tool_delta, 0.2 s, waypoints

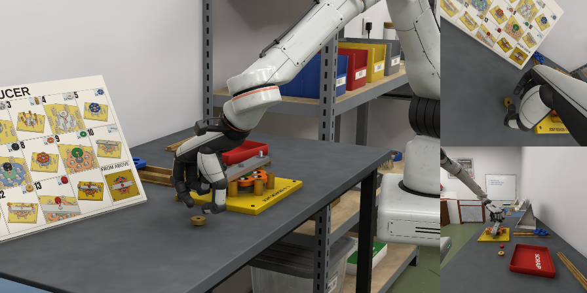R -41 473 1392, 0 100 0, -65 0 76, 16, tips 24 40 155, 24 94 157, 9 62 105, -14 57 93, -31 55 84. Base. Camera 501, 0 24 97, 100 0 0

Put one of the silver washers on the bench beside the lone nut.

R479512473500500506497t500501500i500496500m500500500r500500499l500500500 B500500500
